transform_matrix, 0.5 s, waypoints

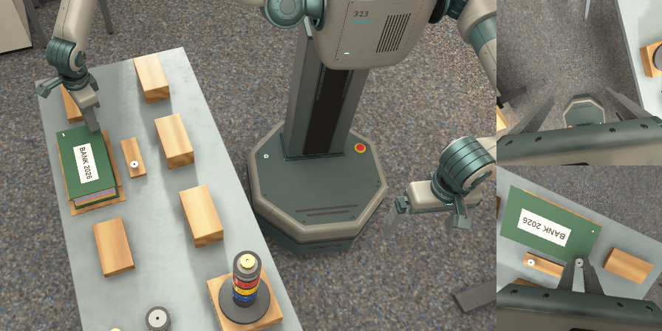R 173 -765 883, 0 0 -100, -88 -47 0, 19. L 639 -27 1026, 0 0 -100, 0 -100 0, 128. Base. Camera 1058 -482 1986, -54 10 -84, 12 99 4
right matrix: 0.474 -0.880 0.004 0.173 -0.880 -0.474 -0.003 -0.765 0.005 -0.002 -1.000 0.883; gripper: 0.019
left matrix: 1.000 0.000 -0.003 0.639 0.000 -1.000 0.002 -0.027 -0.003 -0.002 -1.000 1.026; gripper: 0.128
base: 0.000 0.000 0.000

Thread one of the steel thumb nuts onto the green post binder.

right matrix: -0.003 -1.000 0.002 0.173 -1.000 0.003 -0.003 -0.765 0.003 -0.002 -1.000 0.881; gripper: 0.013
left matrix: 1.000 0.000 -0.002 0.639 0.000 -1.000 0.001 -0.027 -0.002 -0.001 -1.000 1.026
